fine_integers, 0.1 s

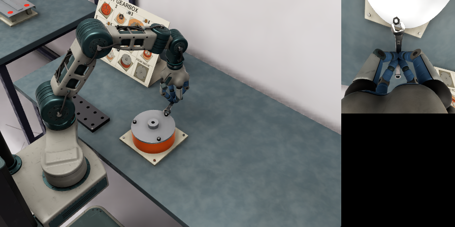R 557 -41 956, 0 0 -100, 45 89 -1, 7, tips 0 -13 157, 14 0 158, 0 13 158, -12 0 158. Base. Camera -242 -740 1966, 52 46 -72, 67 -74 0
55682,-4063,95630,-7236,-30546,74,677,0,-1256,15726,1357,0,15812,0,1321,15761,-1216,0,15786,0,0,0

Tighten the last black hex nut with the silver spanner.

55755,-4884,95622,-8450,-30236,66,0,0,881,14383,-1996,0,13447,0,-1813,13579,1971,0,13494,-4,0,-1
